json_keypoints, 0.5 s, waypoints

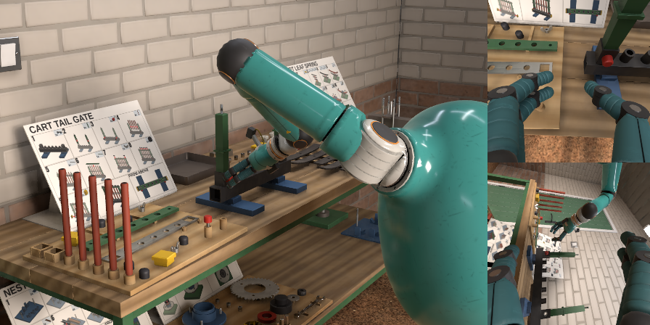R 287 -174 961, 23 95 21, -24 -15 96, 126, tips 0 -75 146, 12 74 147, -12 74 147. L 530 195 983, 77 21 -61, 26 -97 -1, 40, tips 0 29 145, 12 -28 147, -12 -27 147. Base. Camera -814 1294 1523, 74 -62 -28, -64 -77 -1
{"right": {"points": [259.3, -287.8, 935.8, 304.3, -162.5, 890.6, 269.9, -184.9, 1030.9], "thumb": [0.0, -75.0, 145.6], "index": [11.5, 73.7, 146.7], "middle": [-11.5, 73.7, 146.7]}, "left": {"points": [438.5, 169.6, 1055.6, 538.1, 165.9, 982.3, 522.7, 223.5, 982.7], "thumb": [0.0, 29.2, 145.4], "index": [11.5, -27.7, 146.7], "middle": [-11.5, -27.4, 146.6]}, "base": [0.0, 0.0, 0.000]}

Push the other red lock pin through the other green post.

{"right": {"points": [259.5, -288.0, 936.8, 304.6, -162.8, 891.8, 270.0, -185.2, 1032.0], "thumb": [0.0, -74.9, 145.6], "index": [11.5, 73.6, 146.8], "middle": [-11.5, 73.6, 146.8]}, "left": {"points": [476.6, 266.7, 1097.5, 518.6, 247.7, 982.9, 504.0, 303.9, 983.0], "thumb": [0.0, 28.2, 145.4], "index": [11.5, -26.9, 146.7], "middle": [-11.5, -28.0, 146.6]}}
